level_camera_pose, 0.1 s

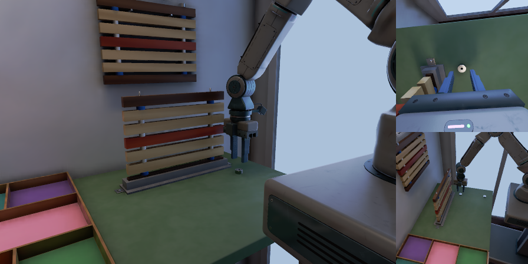R 130 259 808, 0 100 0, 55 0 -84, 38. Base. Camera 315, 0 21 98, 100 1 0
R532565452500600500555500416038 B500500500

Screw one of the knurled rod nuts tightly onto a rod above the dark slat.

R532569452500600500555500416038
